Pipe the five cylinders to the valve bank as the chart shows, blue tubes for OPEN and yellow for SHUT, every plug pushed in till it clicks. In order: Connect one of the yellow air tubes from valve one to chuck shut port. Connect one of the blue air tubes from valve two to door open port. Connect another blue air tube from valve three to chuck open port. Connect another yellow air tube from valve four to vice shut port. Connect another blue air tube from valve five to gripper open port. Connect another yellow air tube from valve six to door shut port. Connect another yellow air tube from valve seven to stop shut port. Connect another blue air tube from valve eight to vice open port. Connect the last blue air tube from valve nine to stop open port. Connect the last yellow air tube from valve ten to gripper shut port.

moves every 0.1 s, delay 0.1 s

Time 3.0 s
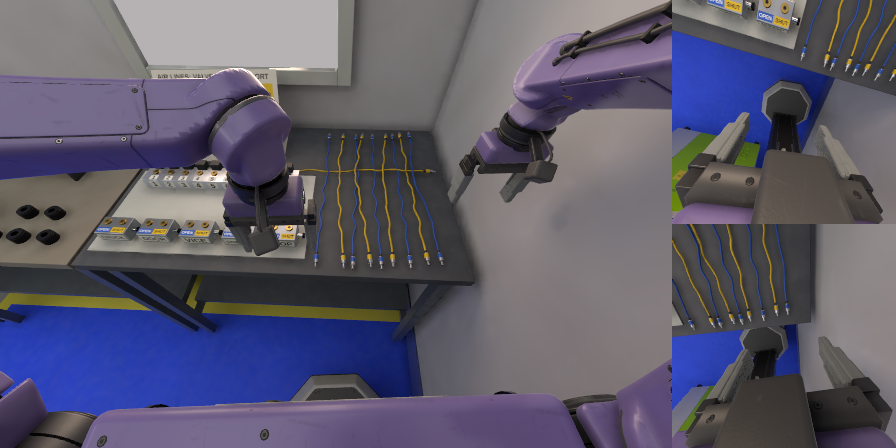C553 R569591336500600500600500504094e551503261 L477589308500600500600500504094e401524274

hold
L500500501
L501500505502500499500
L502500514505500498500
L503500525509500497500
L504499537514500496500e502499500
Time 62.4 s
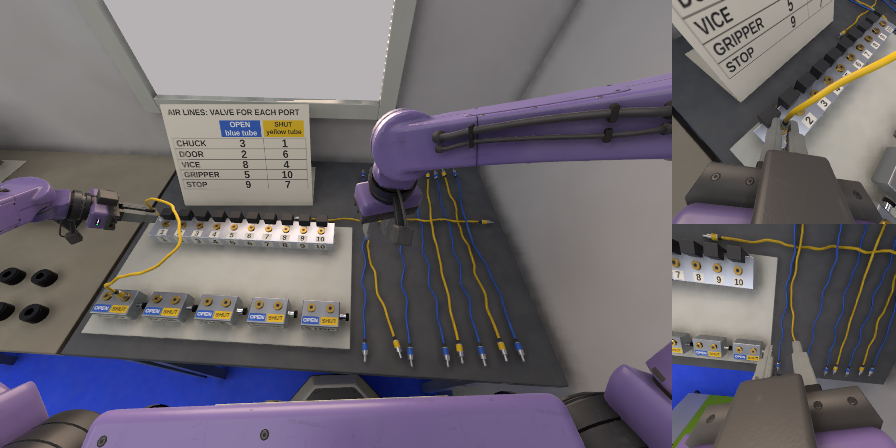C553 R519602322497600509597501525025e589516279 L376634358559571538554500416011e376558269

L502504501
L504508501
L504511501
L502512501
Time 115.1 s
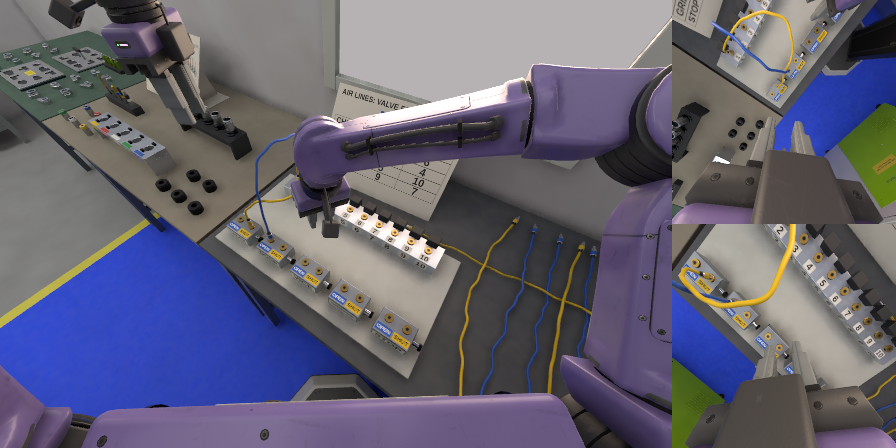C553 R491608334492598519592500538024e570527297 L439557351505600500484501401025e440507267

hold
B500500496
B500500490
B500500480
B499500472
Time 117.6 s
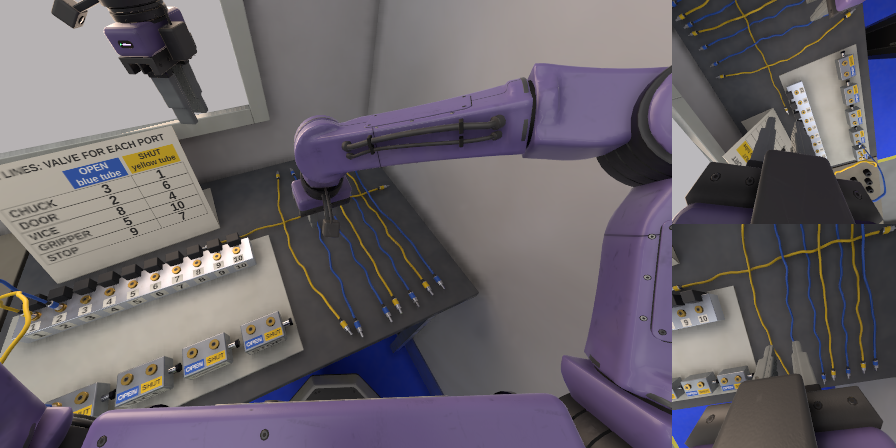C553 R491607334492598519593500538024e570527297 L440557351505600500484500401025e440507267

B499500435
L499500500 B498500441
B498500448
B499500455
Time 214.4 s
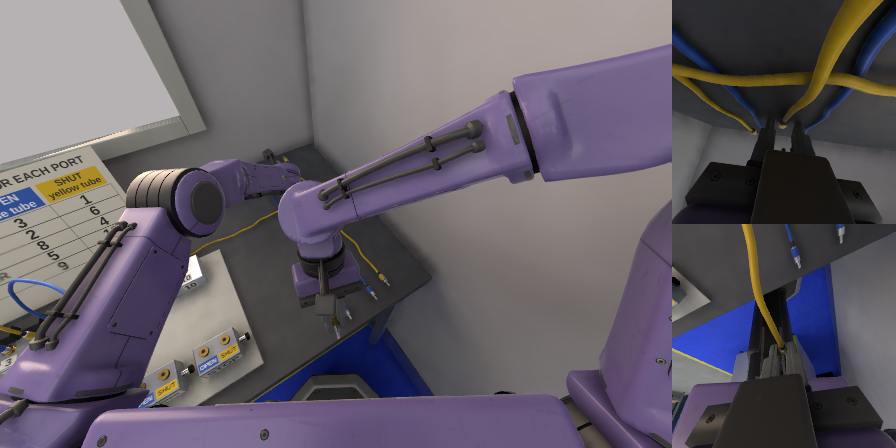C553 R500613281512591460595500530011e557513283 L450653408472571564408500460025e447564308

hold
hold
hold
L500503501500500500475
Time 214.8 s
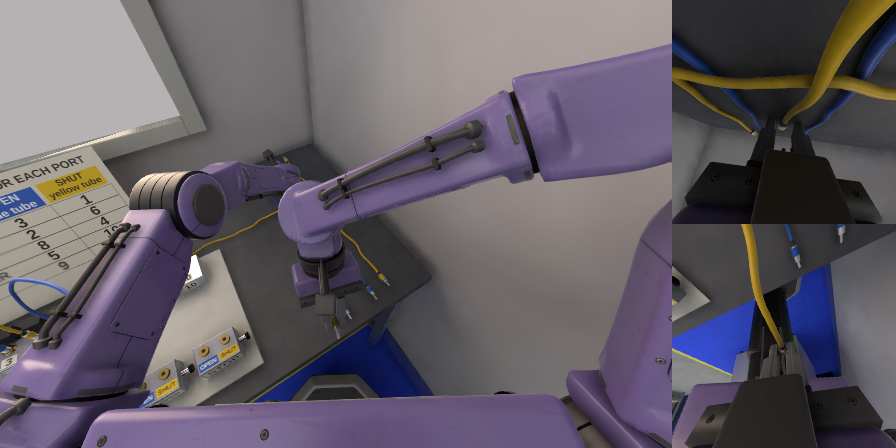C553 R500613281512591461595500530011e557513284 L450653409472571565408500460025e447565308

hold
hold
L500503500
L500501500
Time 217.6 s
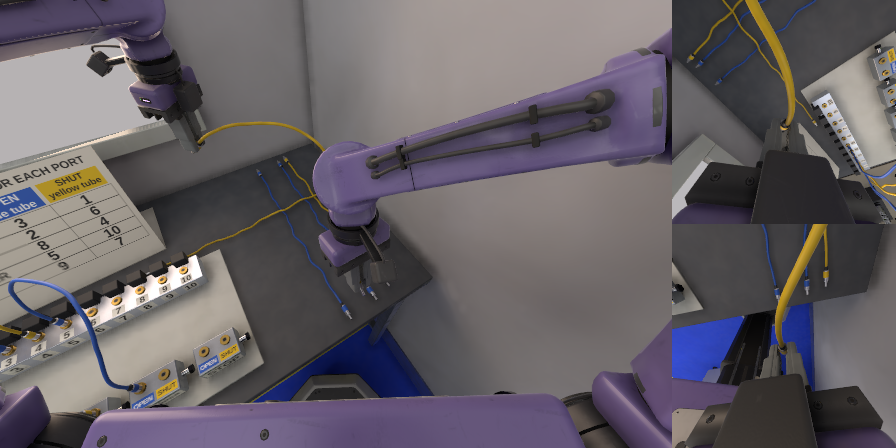C553 R511604297510598483585500553011e572510277 L428575355496600503479502402011e411516272

R504498506502498501500e505500499 L491486479498492494500
Re502500499 L496493490
L499497497499498499500
hold
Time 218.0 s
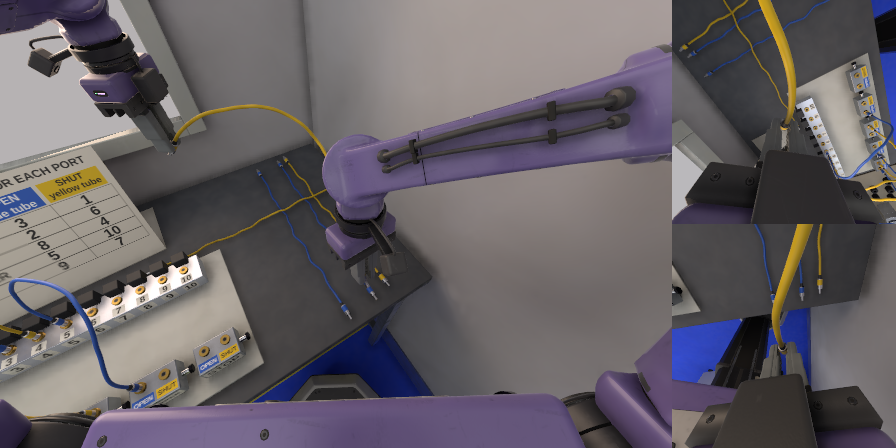C553 R512603300510599486583500556011e574510277 L425569347504600501490501400011e405514264

hold
R500500500
hold
hold
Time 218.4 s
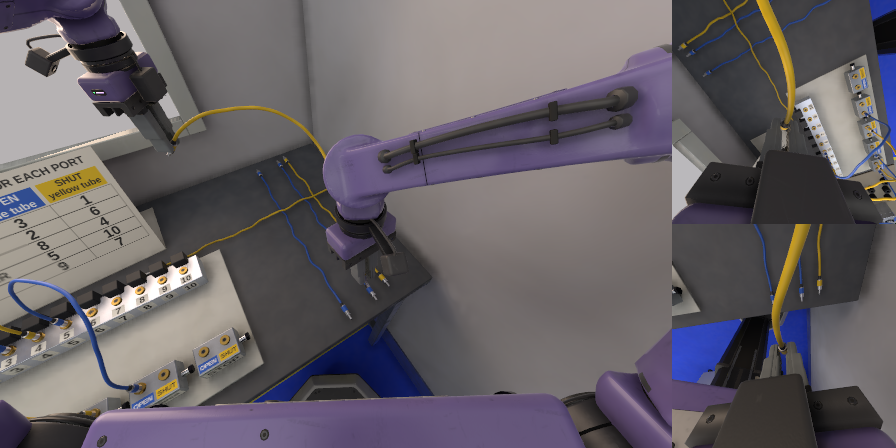C553 R512603300510599486583500556011e574510277 L425569346504600500491500400011e406514264

hold
L500500500 B499500505
B498500514
B496500525
L498500498 B494500536
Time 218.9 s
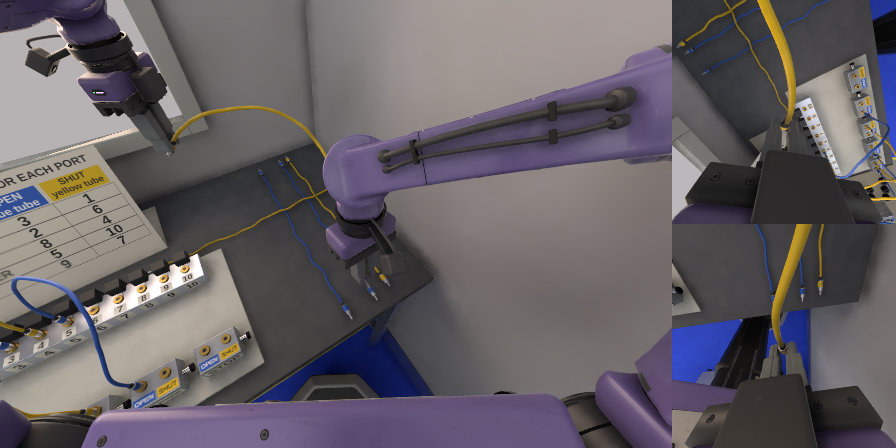C553 R512604300509599486583500556011e574510277 L425569346504600500491500400011e405514264

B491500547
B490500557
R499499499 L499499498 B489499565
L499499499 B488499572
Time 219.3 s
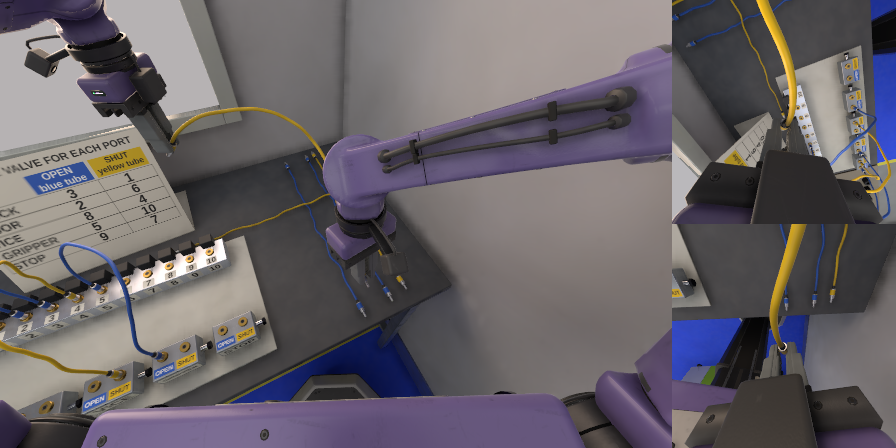C553 R512604300509599486583500556011e574510277 L424569346504600500491500400011e405514264

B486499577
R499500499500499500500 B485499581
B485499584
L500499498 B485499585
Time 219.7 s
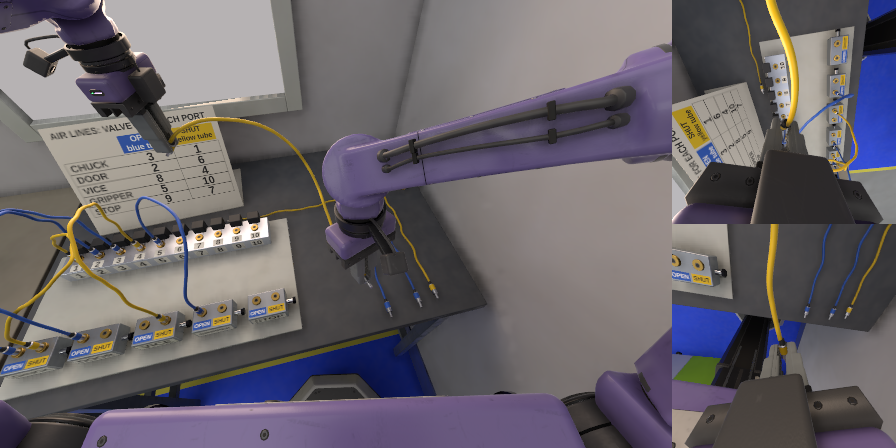C553 R512603300510599486583500556000e574510277 L424569346504600500491500400011e405514263

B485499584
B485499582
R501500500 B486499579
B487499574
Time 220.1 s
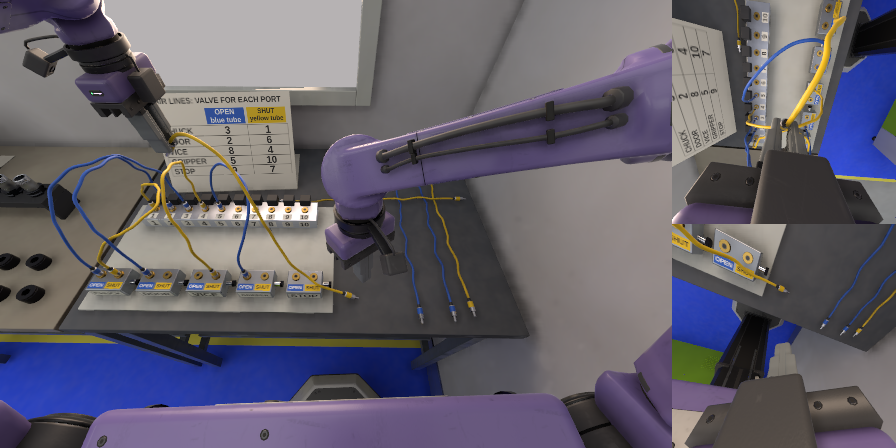C553 R512603300510599486582500557000e574510277 L424569346504600500491501400011e405514263

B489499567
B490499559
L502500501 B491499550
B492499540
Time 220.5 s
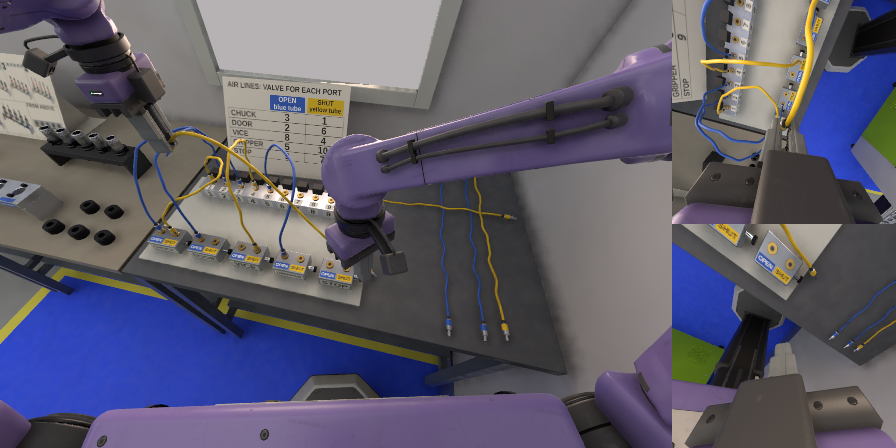C553 R512603300510599486582500557000e574510277 L424569346504600500491501400011e405514264

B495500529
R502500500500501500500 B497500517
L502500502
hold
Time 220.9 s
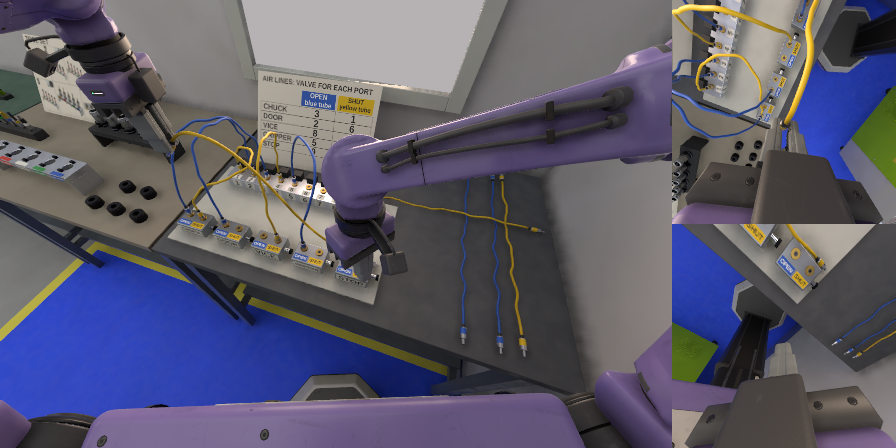C553 R512603300510599486583500556000e574510278 L424569346504600500491501400011e406514264

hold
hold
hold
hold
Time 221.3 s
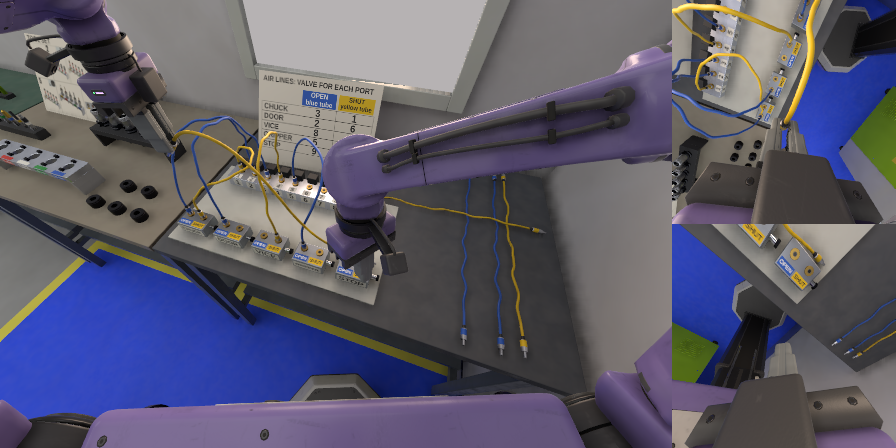C553 R512604300510598486583500556000e574510277 L424569346504600500491500400011e405514264

R506502503502500501525 L509493499500499499500
R513505508504499503500 L520484499500498497500
R525509515507499505500 L536472498500496495500
R535512520510498507500 L549462497499494492500
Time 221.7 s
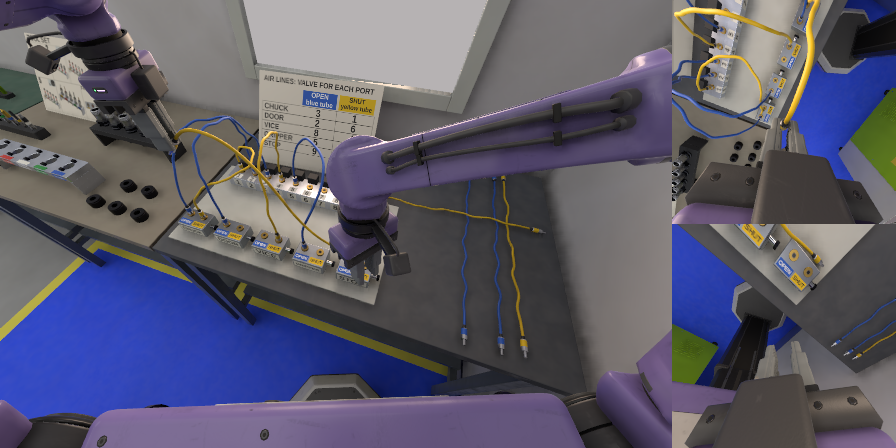C553 R514604301509599487583500556025e576510276 L427567346505600500492501400011e407514264

R540515523512497508500 L557457497499493491500
R539517525513497509500e546513489 L560456498499493490500
R534518525513497509500e543516491 L558459498500493491500
R528519526513498509500 L554463498500494491500
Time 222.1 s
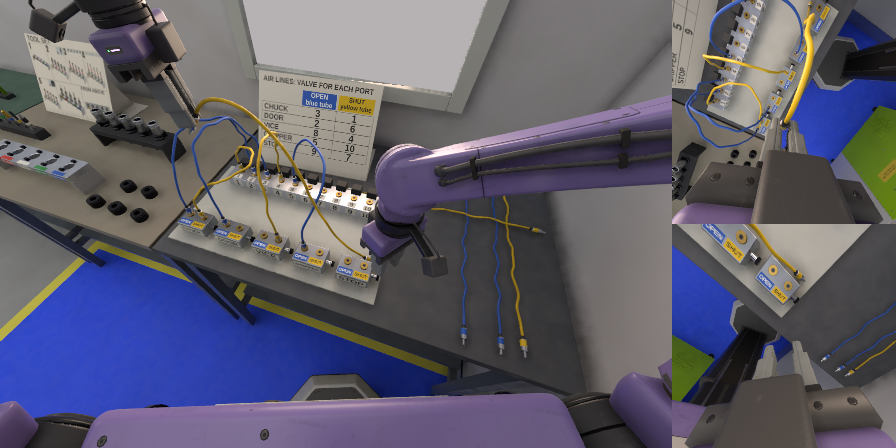C553 R523608307502600497582500558025e588513273 L440557346512599500498501400011e415510265

R522520526513498509500 L549468499500494491500
R516521527513498508500 L545472499500494491500
R511523526512498508500 L542476499500494492500
R506524526512499508500 L538479499501494492500
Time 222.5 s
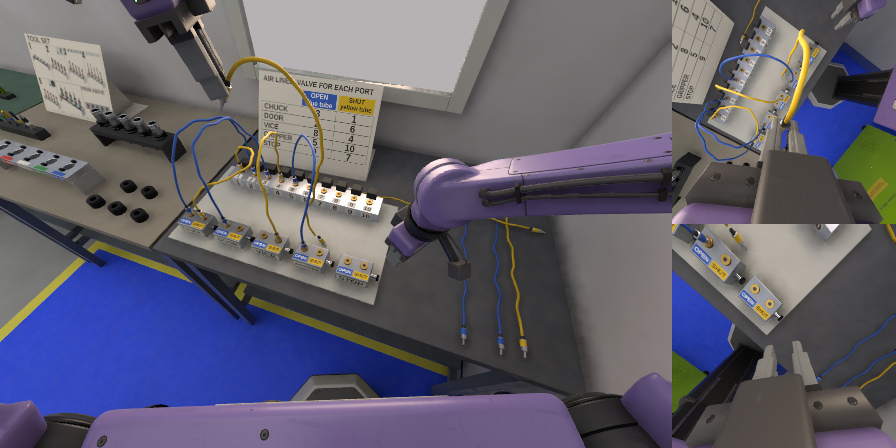C553 R533615317490599513580501560025e600518272 L459544345522597502506500400011e422508266

R503525525512499508500e508512510 L535483500501495493500
R501525525512499509500e505512512 L531486500501495493500
R501525525512499509500 L524493501500496495500
R501525526511499509500 L517501501500497496500
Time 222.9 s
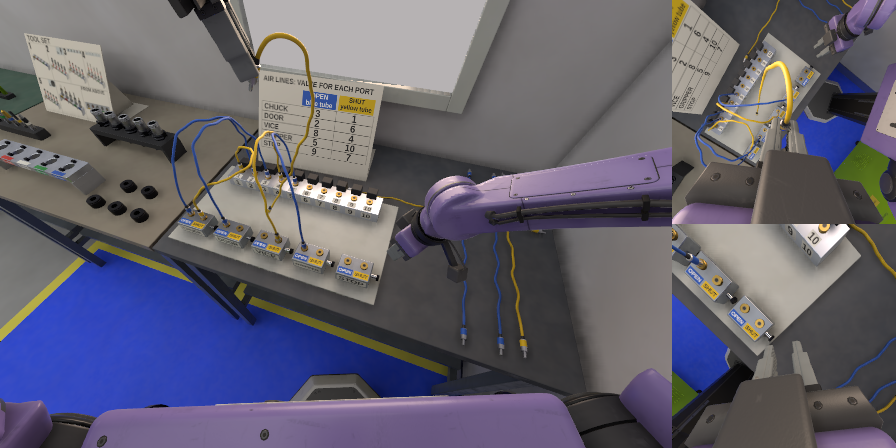C553 R534623325481595525579500561025e603522275 L471537345530595504513501401011e427508267

R501526526511499508500 L509510501
R500526526511498508500 L503516501501499498500
R499526524511498509500 L500519501
R500524523511498509500 L500519501
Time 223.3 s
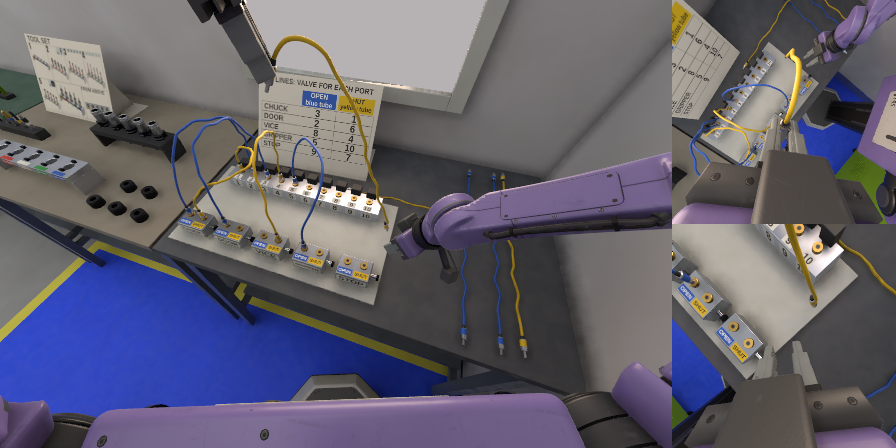C553 R534632334471589536578500562025e602526280 L476539346533594505515500401011e428508267

R500520519509499508500 L501517501500500499500
R502515515507500505500 L502513500
R501508509505500503500 L501508500
hold
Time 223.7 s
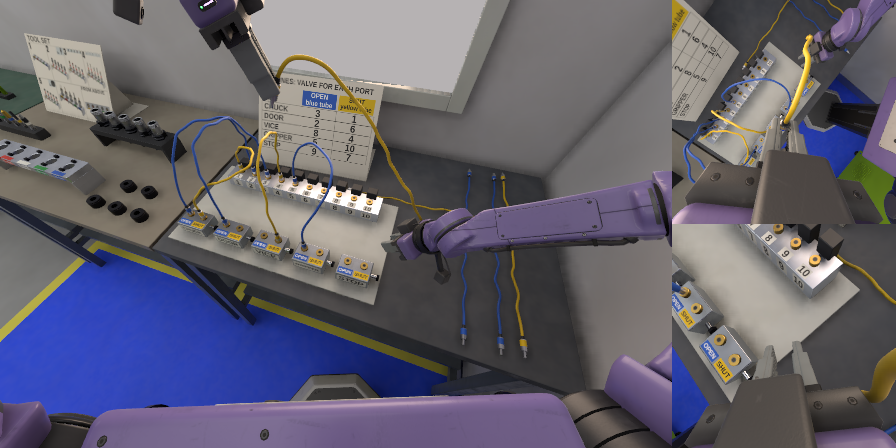C553 R534639340463582543577501564025e610539284 L476545346534594506515500401011e426508266

hold
hold
hold
hold
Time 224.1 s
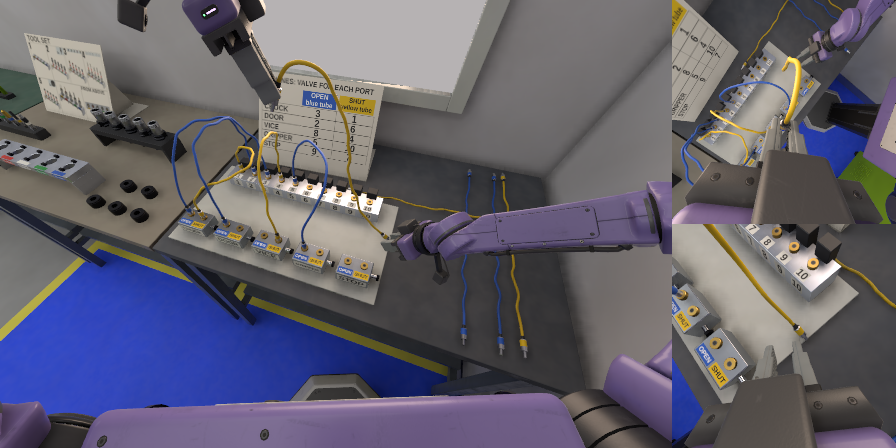C553 R534640341462581545577500564025e612542284 L476546346534594506515500401011e426508266

hold
R500500500
hold
hold
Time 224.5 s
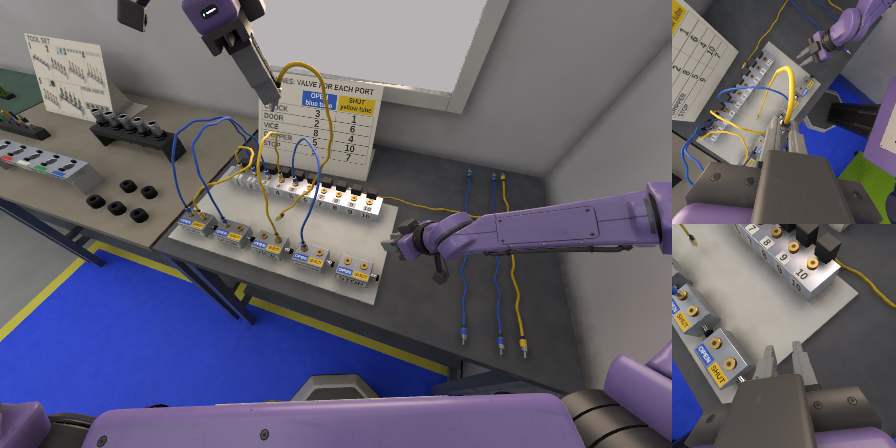C553 R534640341462581546577500564025e612542284 L476546346534594506515500401011e426508266

hold
hold
hold
R500500500
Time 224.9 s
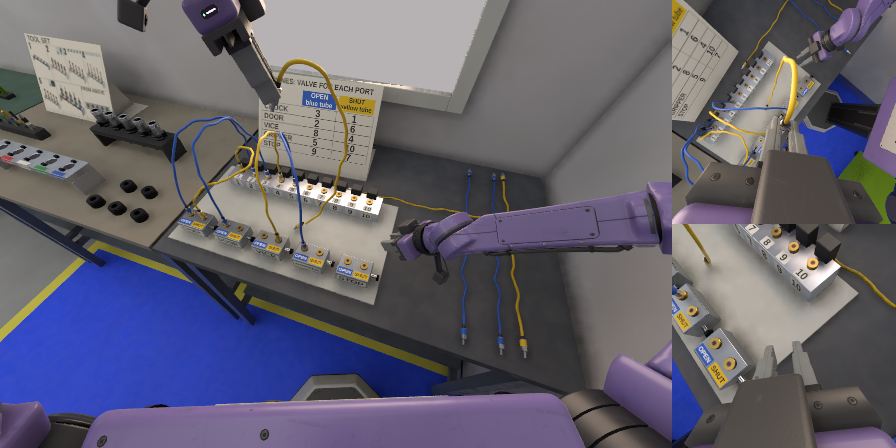C553 R534640341462581546577500564025e612542284 L476546346534594506515500401011e426508266

hold
hold
hold
hold
